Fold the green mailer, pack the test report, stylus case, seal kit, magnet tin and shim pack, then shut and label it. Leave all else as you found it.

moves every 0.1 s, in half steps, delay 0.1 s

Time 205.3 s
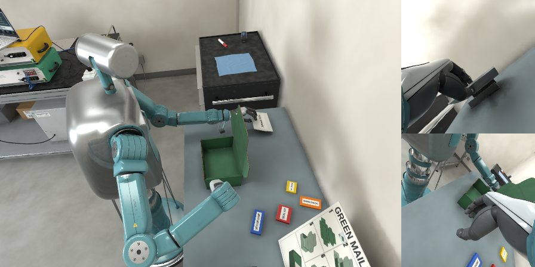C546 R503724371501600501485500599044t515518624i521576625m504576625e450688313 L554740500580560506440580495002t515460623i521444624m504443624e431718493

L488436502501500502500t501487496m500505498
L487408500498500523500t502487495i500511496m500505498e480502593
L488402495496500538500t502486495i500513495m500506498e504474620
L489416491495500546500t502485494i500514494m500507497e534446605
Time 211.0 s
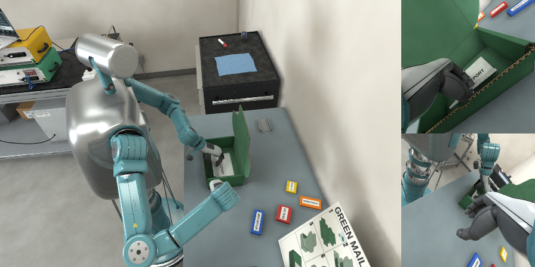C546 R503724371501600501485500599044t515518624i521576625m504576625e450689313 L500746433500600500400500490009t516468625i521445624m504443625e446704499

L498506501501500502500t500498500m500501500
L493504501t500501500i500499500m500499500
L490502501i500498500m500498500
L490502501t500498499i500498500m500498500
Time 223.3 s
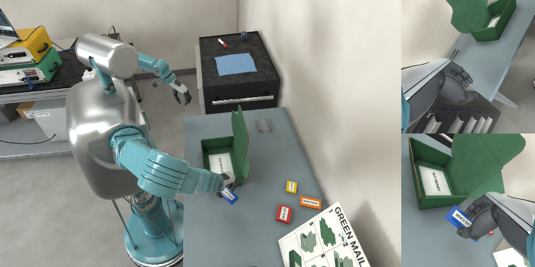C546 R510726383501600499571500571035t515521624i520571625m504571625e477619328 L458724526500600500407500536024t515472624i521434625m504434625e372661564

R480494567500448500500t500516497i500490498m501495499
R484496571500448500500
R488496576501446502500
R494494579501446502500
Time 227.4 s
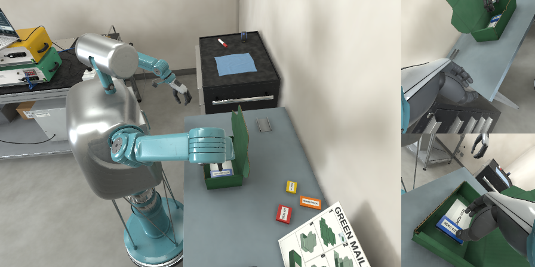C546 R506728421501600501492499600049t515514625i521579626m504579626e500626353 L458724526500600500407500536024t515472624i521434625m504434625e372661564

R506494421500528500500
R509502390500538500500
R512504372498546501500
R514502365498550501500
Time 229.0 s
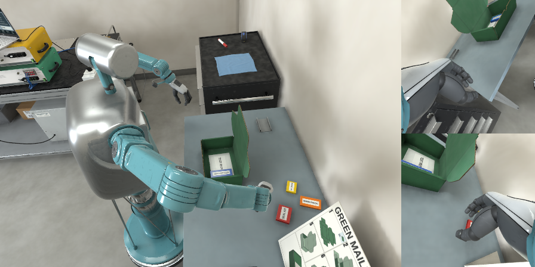C546 R546727369499600500552500585049t515514625i521579626m504579626e486633328 L458724526500600500407500536024t515472624i521434625m504434625e372661564

R544498502500502497500
R530502501500508497500
R524504501499514498500
R521504500500520500500
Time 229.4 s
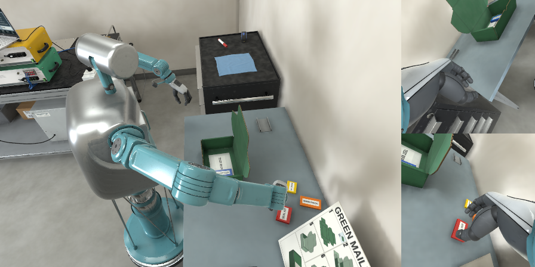C546 R557727370500600500554500584049t515514625i521579626m504579626e492637333 L458724526500600500407500536024t515472624i521434625m504434625e372661564

R520504499500524500500
R517506499500530500500
R516508500499534498500
R516508500499540498500
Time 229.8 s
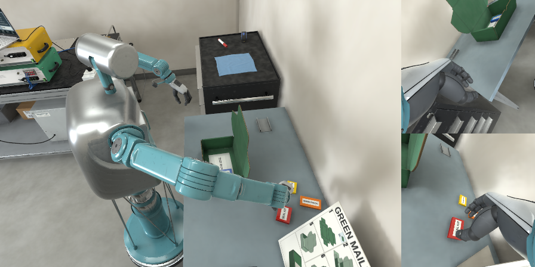C546 R562728370500600500568500573049t515514625i521579626m504579626e494635336 L458724526500600500407500536024t515472624i521434625m504434625e372661564

R516508500500544500500
R514510501500550500500
R511512501500552500500
R510512499499556498500
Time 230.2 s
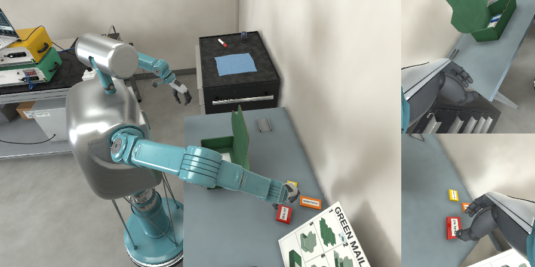C546 R565730370500600500588500548049t515514625i521579626m504579626e497631342 L458724526500600500407500536024t515472624i521434625m504434625e372661564

R510512499499560498500
R508512501500562500500
R506512500500564500500e524492577
R506512500499564498500e517502554
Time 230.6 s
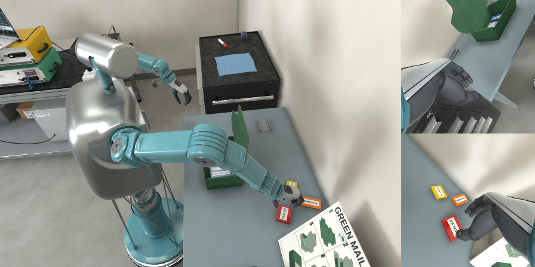C546 R566732370500600500600500507049t515514625i521579626m504579626e501627356 L458724526500600500407500536024t515472624i521434625m504434625e372661564

R502514499499562498500e513514528
R499510498498546501500e508512512
R497504500e504506505
hold
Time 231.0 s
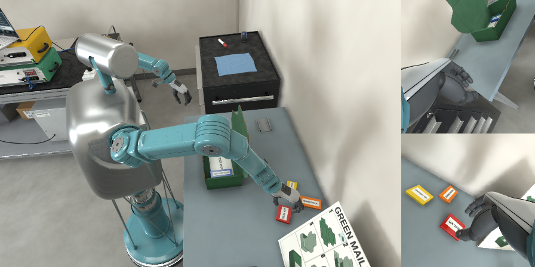C546 R567735370500600499593499463049t515514625i521579626m504579626e504628364 L458724526500600500407500536024t515472624i521434625m504434625e372661564

hold
R503510500500502500500t500499500i500501500m500501500
R506522500500504500500t500494500i500507500m500507500e508524494
R503538500t500489500i500511500m500511500e507536481
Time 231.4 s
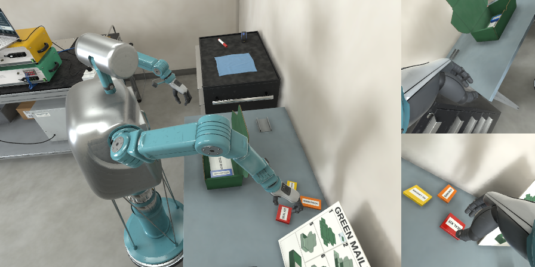C546 R567735370500600499593499463050t515514625i521579626m504579626e505629364 L458724526500600500407500536024t515472624i521434625m504434625e372661564

R500548497e508548472
R499550498e509552477
R500546500e506548476
R500534500e503540482
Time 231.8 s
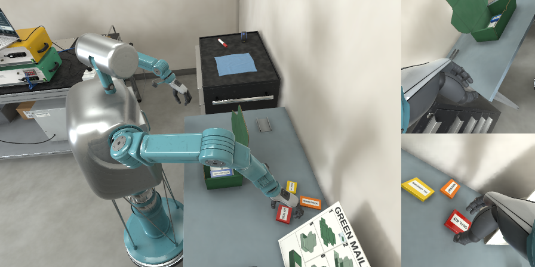C546 R567744370500600499592499462070t515504625i521589626m504590626e506638360 L458724526500600500407500536024t515472624i521434625m504434625e372661564

R502520499502502499500e500522487
Re500510494
R500504500
hold
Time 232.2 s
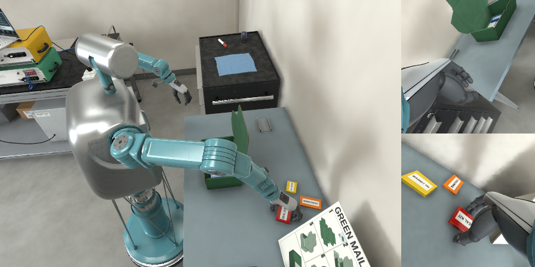C546 R567749370500600499592499461071t515503625i521590626m504590625e507644358 L458724526500600500407500536024t515472624i521434625m504434625e372661564

Rm500501500
Rt500502500i500498500m500497500
Rt500504500i500496500m500495500
Rt500504500
Rt500504500i500496500m500495500
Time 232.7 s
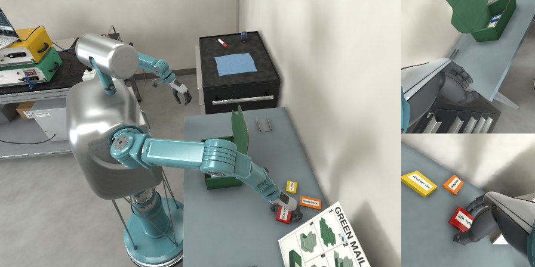C546 R567749370501600499592499461066t515506625i521587626m504587625e507644357 L458724526500600500407500536024t515472624i521434625m504434625e372661564

Rt500504500i500496500m500495500
Rt500504500i500496500m500495500
Rt500504500i500496500m500495500
Rt500504500i500495500m500495500
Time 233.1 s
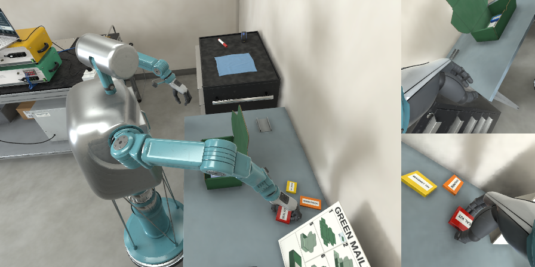C546 R567749370501600499592499461057t515510625i521582626m504582625e507644357 L458724526500600500407500536024t515472624i521434625m504434625e372661564

Rt500504500i500495500m500495500
Rt500504500i500495500m500495500
Rt500499500i500495500m499500500
R500498500t500499500i500494500m500501500
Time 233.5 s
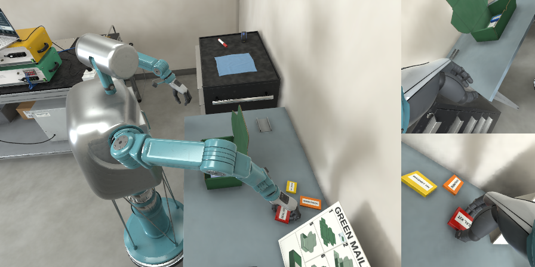C546 R567749370501600500592499461050t515513625i521577626m504577625e507644357 L458724526500600500407500536024t515472624i521434625m504434625e372661564

R498480501t500504500i500498500m500498500e494492484
R498456501t501512499i500496499m500496499e485478470
R500422500t501518498i500493499m500494499
R500400500t501517498i500491498
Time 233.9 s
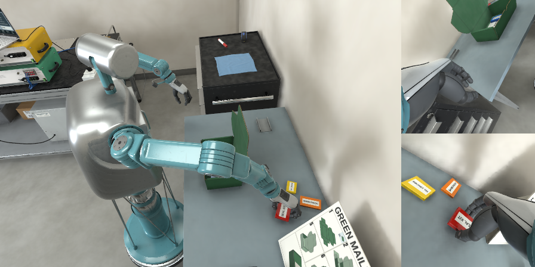C546 R567743370501600499592499461048t515513625i521576626m504577625e505642354 L458724526500600500407500536024t515472624i521434625m504434625e372661564

R501406502500498500500t501517498i500489498m500493499
R498428501498496501500i499488498
R496446498498490501500
R494456500500482500500
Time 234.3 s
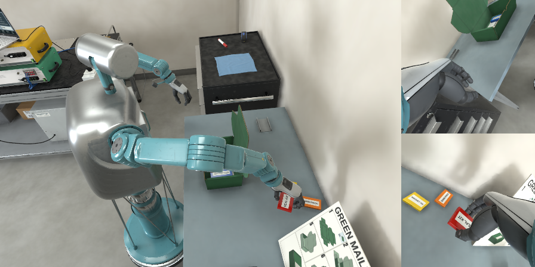C546 R567725370501600499593499463047t516514625i521575625m504576625e500630349 L458724526500600500407500536024t515472624i521434625m504434625e372661564

R487464498501474502500
R485466497501466502500
R480468496500460500500e466476466
R478468495500454500500
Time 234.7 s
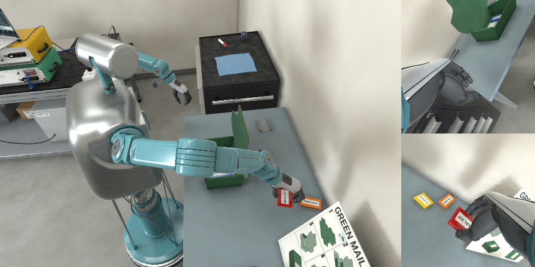C546 R564717369500600500599500483047t516514625i521575625m504576626e494625343 L458724526500600500407500536024t515472624i521434625m504434625e372661564

R473470496500448500500
R472474498498444501500t500518497i500490498e469472485
R473478496498448501500e469486476
R479480497500454500500e466524445
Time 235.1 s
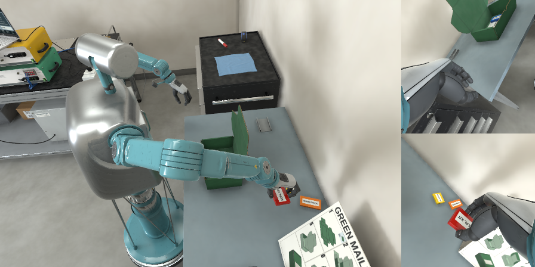C546 R558711368501600500597500525047t515514625i521575625m504576626e485619336 L458724526500600500407500536024t515472624i521434625m504434625e372661564

R476484497500454500500e459568414
R469484497498446501500
R463482500498436501500
R462482501500432500500
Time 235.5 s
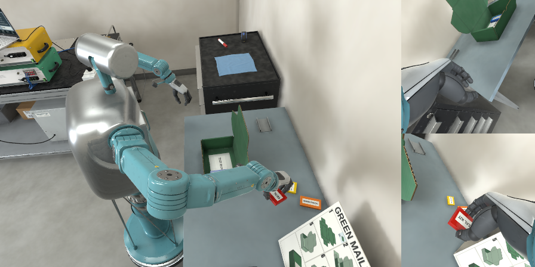C546 R553707368501600500584500554047t515514625i521575625m504576626e478630322 L458724526500600500407500536024t515472624i521434625m504434625e372661564

R460484500500434500500
R458486497500436500500
R458486497498440501500
R458488497498444501500
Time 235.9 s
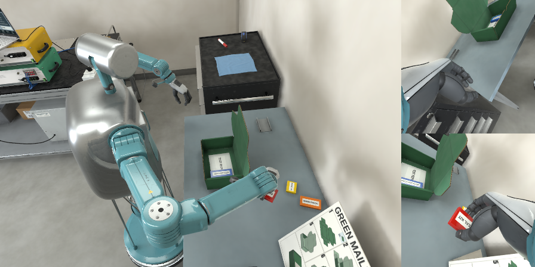C546 R545704368501600501550498587047t515514625i521575625m504576626e472648314 L458724526500600500407500536024t515472624i521434625m504434625e372661564

R458490497498450501500
R458492497498456501500e497534497
R458494497498462501500e497548497
R460496500498470501500e494564500
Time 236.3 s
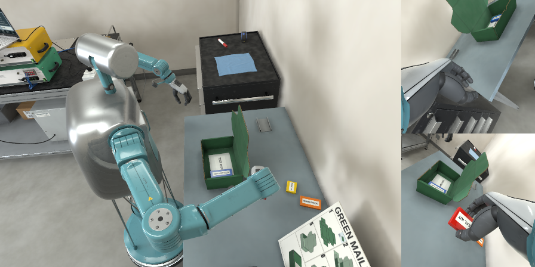C546 R537702368501600501517499599047t515514625i521575625m504576626e472654313 L458724526500600500407500536024t515472624i521434625m504434625e372661564

R460498500498478501500
R463500505498484501500
R465502514498490501500
R466506528498494501500
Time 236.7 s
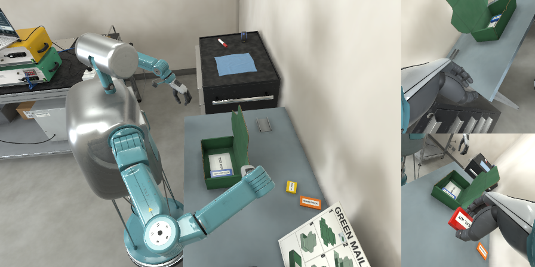C546 R528701370501600501501499600047t515514625i521575625m504576626e470668313 L458724526500600500407500536024t515472624i521434625m504434625e372661564

R467512541500494500500
R469516556500494500500
R470518567501494502500
R473518576501496502500e522492510
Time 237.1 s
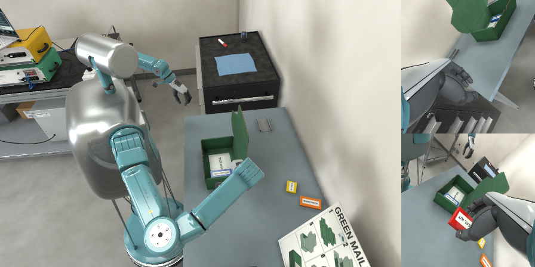C546 R522704379501600500497500600047t515514625i521575625m504576626e470669314 L458724526500600500407500536024t515472624i521434625m504434625e372661564

R475520582500496500500e531532524
R475524597502496499500
R474526609503496500500
R469530618501496502500
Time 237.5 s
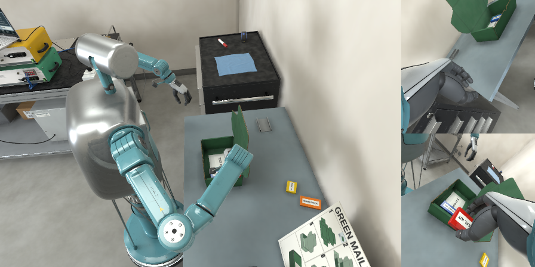C546 R516709397500600500494500600047t515514625i521575625m504576626e476674319 L458724526500600500407500536024t515472624i521434625m504434625e372661564

R466534626500496500500
R467538631
R468538629502498499500
R468540632
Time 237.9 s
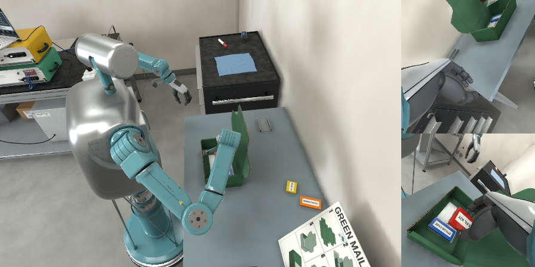C546 R510716424500600500491500600047t515514625i521575625m504576626e487691337 L458724526500600500407500536024t515472624i521434625m504434625e372661564

R465544632
R474546593
R490546537
R500552503
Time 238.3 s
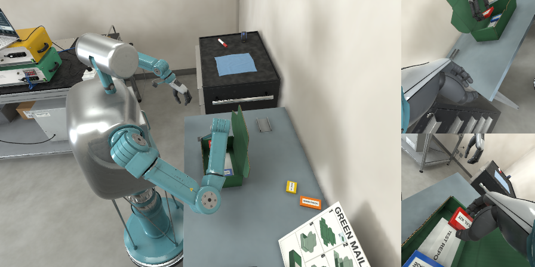C546 R504725447500600500491500600047t515514625i521575625m504576626e492701358 L458724527500600500407500536024t515472624i521434625m504434625e372661564

R503562497
R503574497
R500580497
R500566497
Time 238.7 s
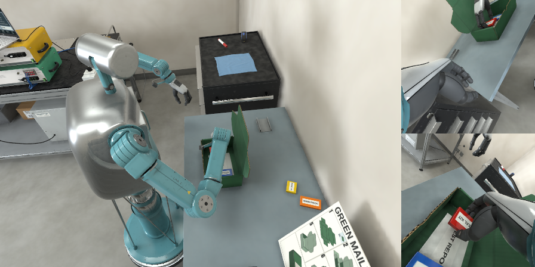C546 R504739447500600500491500600047t515514625i521575625m504576626e488706357 L458724526500600500407500536024t515472624i521434625m504434625e372661564

R499544498
R502522499
hold
hold
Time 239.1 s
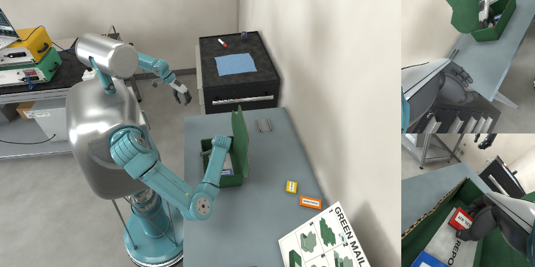C546 R504747446500600500491500600047t515514625i521575625m504576626e485709357 L458724526500600500407500536024t515472624i521434625m504434625e372661564

R500500500
hold
Rt500510499i500494499m500496499
Rt500502500i500499500m500499500
Rt500499500i500501500m500501500
Rt500499500i500502500m500502500
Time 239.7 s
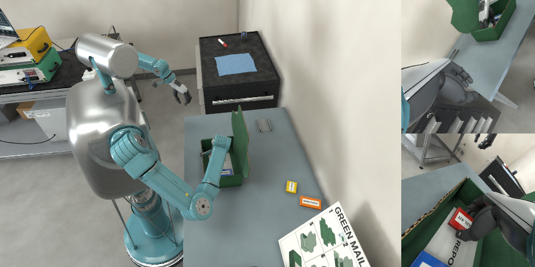C546 R504747446500600500491500600049t515513625i521576625m504576626e485709357 L458724526500600500407500536024t515472624i521434625m504434625e372661564

Rt500499500i500502500m500502500
Rt500498500i500502500m500503500
Rt500494500i500507500m500508500
Rt500496500m500509500
Rt500499500m501508499
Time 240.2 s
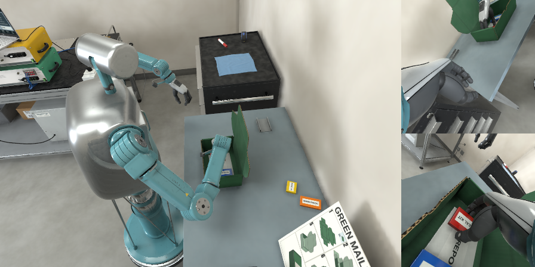C546 R504747446500600500491500600056t515510625i521580626m504581626e485709357 L458724526500600500407500536024t515472624i521434625m504434625e372661564

hold
hold
hold
Rm500499500
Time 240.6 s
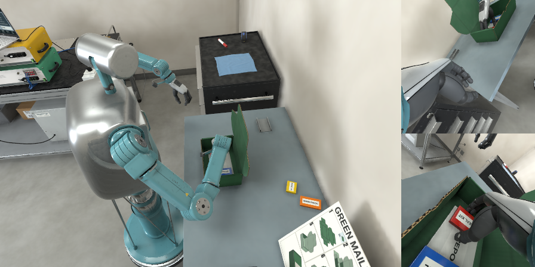C546 R504747446500600500491500600063t515508625i521585625m505588625e485709357 L458724526500600500407500536024t515472624i521434625m504434625e372661564

hold
R501492502
R500474500m500498500
R500450500
R501422502
R501410502
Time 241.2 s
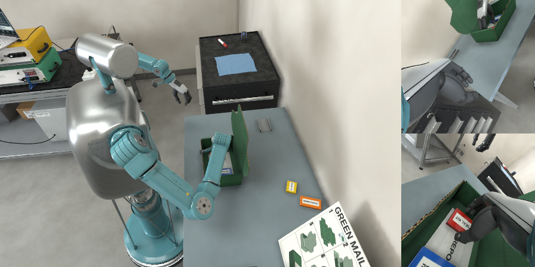C546 R504742446500600501491499600062t515509625i521585625m505586625e486707357 L458724526500600500407500536024t515472624i521434625m504434625e372661564

R502424499
R502452490
R504478473
R507494452500502500500
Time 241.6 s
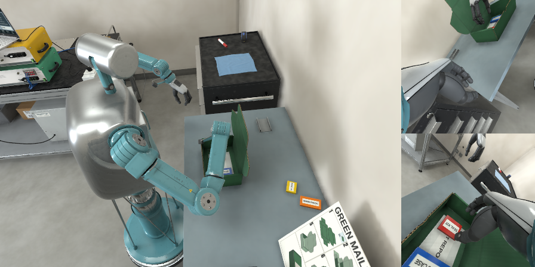C546 R504726446500600500491500600062t515509625i521585625m505586625e491702358 L458724526500600500407500536024t515472624i521434625m504434625e372661564

R511502430500504497500
R516502410500506497500
R521504392499508498500
R525504381499508498500
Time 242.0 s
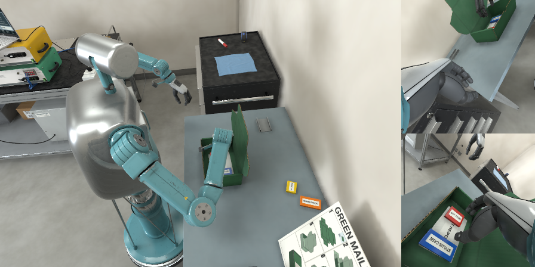C546 R507726432502600501494499600062t515509625i521585625m505586625e487698344 L458724526500600500407500536024t515472624i521434625m504434625e372661564

R527504372499508496500e443428393
R530502369499510496500
R532502371499510496500
R533500378497510497500
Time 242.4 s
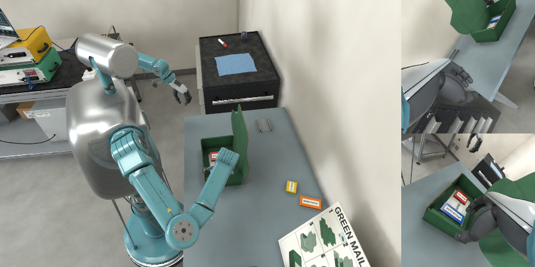C546 R512726405504600500500500600062t515509625i521585625m505586625e476683321 L458724526500600500407500536024t515472624i521434625m504434625e372661564

R535500389497508497500e488312471
R541498397499510496500e499342498
R548498402499512496500e493410504
R547500416499512496500
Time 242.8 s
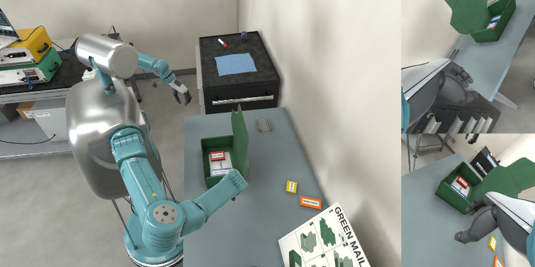C546 R522726379508600499508500600062t515509625i521585625m505586625e471645313 L458724526500600500407500536024t515472624i521434625m504434625e372661564

R545502441499510496500
R547502465499508496500
R552502490497506497500
R556504505499508496500
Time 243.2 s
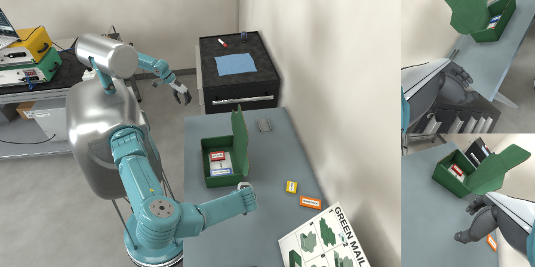C546 R530726368510599499514500599062t515509625i521585625m505586625e470647313 L458724526500600500407500536024t515472624i521434625m504434625e372661564

R563506512499508496500
R567508520499510496500
R573512530499510496500
R577512542499508496500
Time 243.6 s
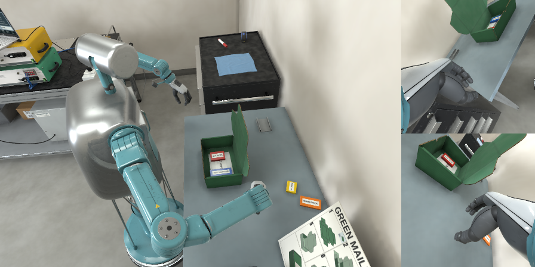C546 R543728370512599498520500598062t515509625i521585625m505586625e473670315 L458724526500600500407500536024t515472624i521434625m504434625e372661564

R581514552497508497500
R585514559499508496500
R588512570499508496500
R590512578499508496500
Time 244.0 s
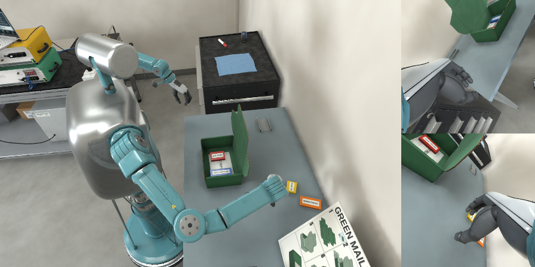C546 R560731380514599496526500597062t515509625i521585625m505586625e485686331 L458724526500600500407500536024t515472624i521434625m504434625e372661564

R590514584499508496500
R580514579498506494500
R552510555
R526504528499502496500
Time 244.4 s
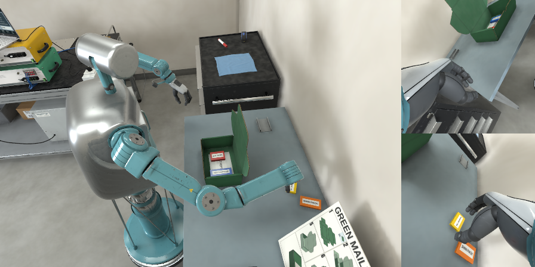C546 R578734397515599495531500595062t515509625i521585625m505586625e499688354 L458724526500600500407500536024t515472624i521434625m504434625e372661564

R509500508
hold
R501500502
hold
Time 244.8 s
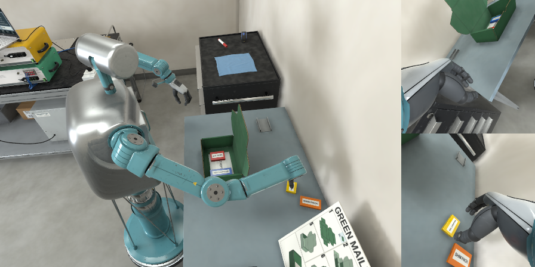C546 R581734400517598494532500595062t515509625i521585625m505586625e501687359 L458724526500600500407500536024t515472624i521434625m504434625e372661564

R501502502t500496500i500504500m500504501
R503510500t500493500i500507500m500506500
R506522500
R504536502
R500546500
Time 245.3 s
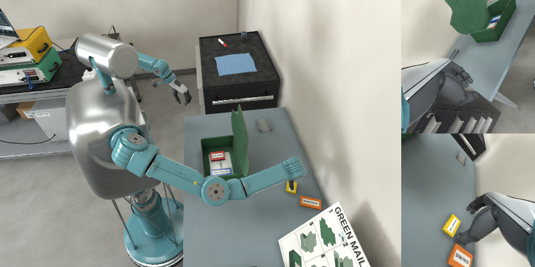C546 R582737400517598495532500595073t515503625i521591626m505591625e501688360 L458724526500600500407500536024t515472624i521434625m504434625e372661564

R497550500
R500546500
R500534500
R500520500
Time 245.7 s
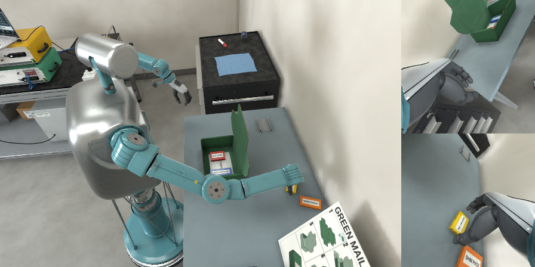C546 R582746400517598495532500595075t515502625i521591625m505591625e501690364 L458724526500600500407500536024t515472624i521434625m504434625e372661564

R500508500
hold
hold
hold
hold
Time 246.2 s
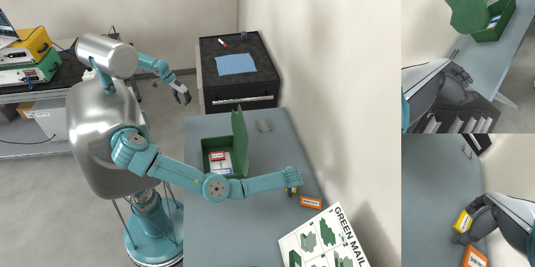C546 R582749401517598495532500595075t515502625i521591625m505591625e501691365 L458724526500600500407500536024t515472624i521434625m504434625e372661564

Rt500502500i500497500m500496500
Rt500504500i500495500m500495500
Rm500495500
Rt500504500i500495500m500495500
Rt500503500i500495500m500495500
